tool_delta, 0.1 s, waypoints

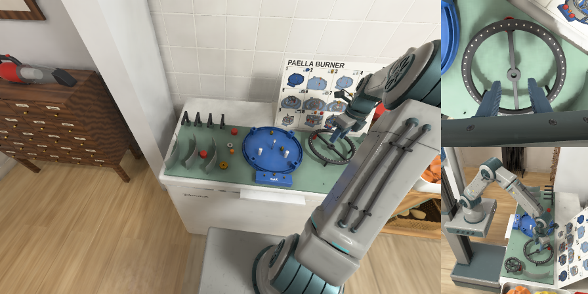R 457 561 493, 0 100 0, 89 0 46, 39. Base. Camera 660, 0 78 62, 100 0 0

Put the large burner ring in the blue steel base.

R499500526499500501500 B500500500
